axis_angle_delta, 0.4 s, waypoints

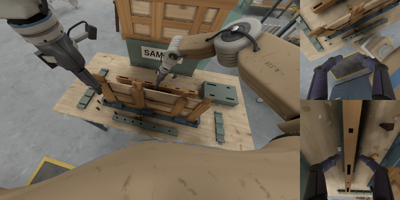R 521 -111 55, 10 24 -97, -93 37 -1, 50, tips 0 -34 146, 0 33 147. L 302 141 363, 0 -3 -100, -70 -71 2, 37, tips 0 27 146, 0 -26 146. Base. Camera 97 -9 610, 48 -7 -87, -13 -99 0

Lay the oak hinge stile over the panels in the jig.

right position: 0.1 0.3 -1.1; rotation: -0.16 -0.96 -0.24 0.2; thumb: 0.0 0.0 0.0; index: 0.0 0.0 0.0
left rotation: 0.90 0.44 -0.06 0.1; gripper: 3.7; index: 0.0 0.0 0.0
base: 0.0 0.0 0.0
